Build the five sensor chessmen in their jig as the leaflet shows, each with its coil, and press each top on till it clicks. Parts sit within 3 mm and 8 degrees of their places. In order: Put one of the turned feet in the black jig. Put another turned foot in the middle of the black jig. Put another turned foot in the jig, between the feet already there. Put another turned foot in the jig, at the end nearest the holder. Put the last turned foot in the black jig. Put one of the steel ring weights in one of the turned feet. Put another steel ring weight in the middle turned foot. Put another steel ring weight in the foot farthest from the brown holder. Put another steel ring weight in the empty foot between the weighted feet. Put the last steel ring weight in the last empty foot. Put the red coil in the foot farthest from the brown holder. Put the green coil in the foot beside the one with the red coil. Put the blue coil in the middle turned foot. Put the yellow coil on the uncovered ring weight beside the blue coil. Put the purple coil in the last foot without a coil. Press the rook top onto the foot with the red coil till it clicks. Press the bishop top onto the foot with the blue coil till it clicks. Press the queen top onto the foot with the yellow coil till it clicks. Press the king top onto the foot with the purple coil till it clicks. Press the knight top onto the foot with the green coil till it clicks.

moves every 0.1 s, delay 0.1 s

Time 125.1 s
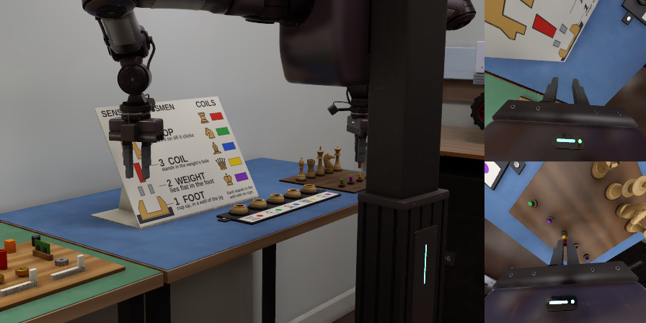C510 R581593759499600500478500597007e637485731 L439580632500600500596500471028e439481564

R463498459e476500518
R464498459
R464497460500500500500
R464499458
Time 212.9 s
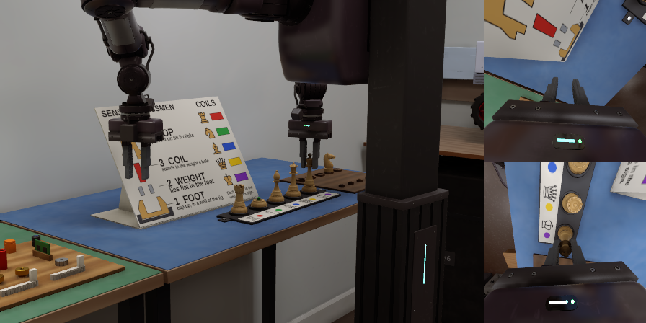C510 R542591723500600500409500541022e601484747 L439580631500600500596500471028e439481564

hold
hold
R501502499
R501504499
R501505499
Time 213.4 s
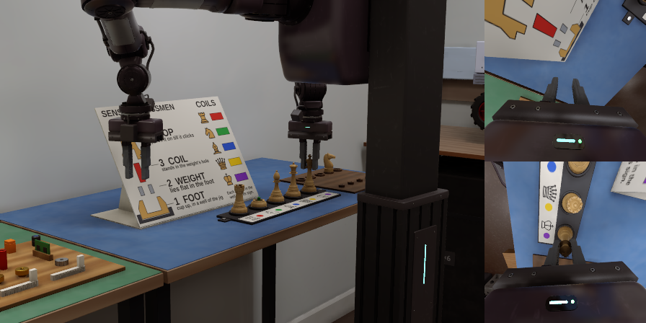C510 R542592723500600500409500541022e601484747 L439580631500600500596500471028e439481564

R501506500
R501507500
hold
hold
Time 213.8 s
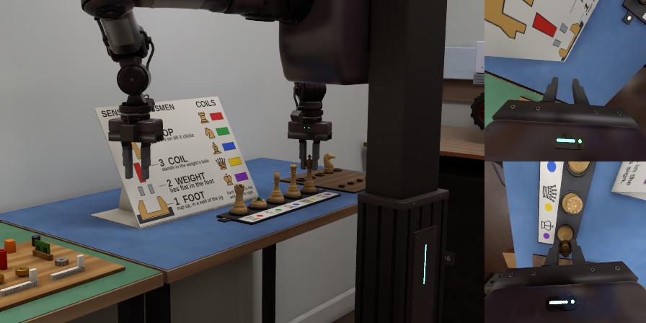C510 R542592723500600500409500541022e600484747 L439580631500600500596500471028e439481564

R502503500500500500512
R502500500
R502499500
hold
hold
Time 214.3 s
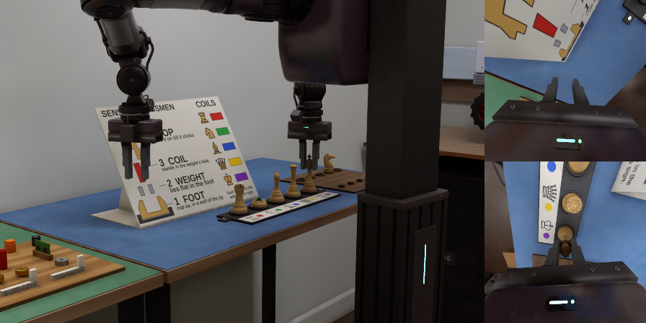C510 R542592723500600500409500541024e600484747 L439580632501600500596500471028e439481564

hold
hold
hold
hold
hold
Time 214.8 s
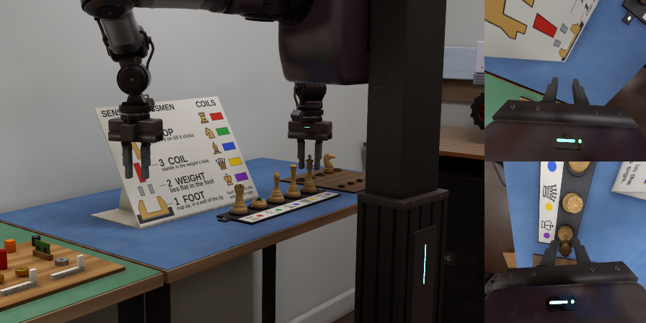C510 R542592723500600500409500541034e601484747 L439580631500600500596500471028e439481564

R501500500
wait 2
R501491500
R501482500
R501475499
R501472500500501500508
